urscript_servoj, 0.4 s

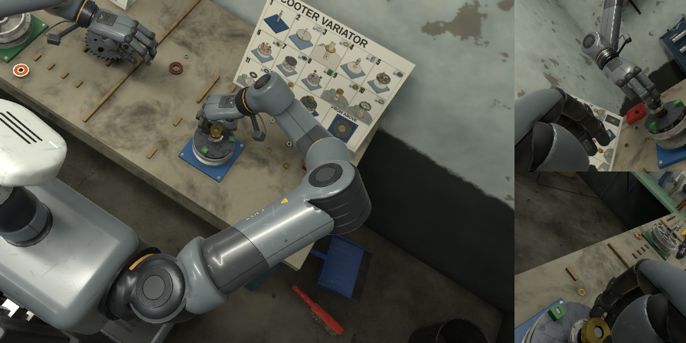R joints 106 55 -128 94 -14 47 77, 495 -58 132, 0 -1 -100, -34 94 -1, 24, tips 17 25 123, 25 66 125, 6 66 124, -13 41 58. L joints 23 82 -25 111 145 -46 -70, 519 190 186, 16 -51 -84, -25 81 -54, 31, tips 17 -23 123, 26 -70 124, 6 -71 125, -15 -71 121. Torso joints 661. Base. Camera 23 -277 1106, 41 7 -91, 52 -84 17
servoj([1.8510, 0.9595, -2.2362, 1.6441, -0.2425, 0.8207, 1.3393]) # right
rq_move(191) # right
set_thumb([0.017, 0.025, 0.123]) # right
set_index([0.025, 0.066, 0.125]) # right
set_middle([0.006, 0.066, 0.124]) # right
set_ring([-0.013, 0.041, 0.058]) # right
servoj([0.4093, 1.4384, -0.4435, 1.9353, 2.5344, -0.7951, -1.2191]) # left
rq_move(172) # left
set_thumb([0.017, -0.023, 0.123]) # left
set_index([0.026, -0.070, 0.124]) # left
set_middle([0.006, -0.071, 0.125]) # left
set_ring([-0.015, -0.071, 0.121]) # left
set_torso([0.661])
set_base([0.000, 0.000, 0.0000])

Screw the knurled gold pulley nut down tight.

servoj([1.8996, 1.0782, -2.2847, 1.8463, -0.2919, 0.4544, 1.7250]) # right
rq_move(230) # right
set_thumb([0.019, 0.043, 0.119]) # right
set_index([0.024, 0.056, 0.122]) # right
set_middle([0.006, 0.057, 0.121]) # right
set_ring([-0.013, 0.041, 0.057]) # right
servoj([0.4071, 1.4386, -0.4432, 1.9353, 2.5347, -0.7946, -1.2218]) # left
rq_move(173) # left
set_thumb([0.017, -0.023, 0.124]) # left
set_middle([0.006, -0.070, 0.125]) # left
set_torso([0.662])
set_base([0.000, 0.000, 0.0002])
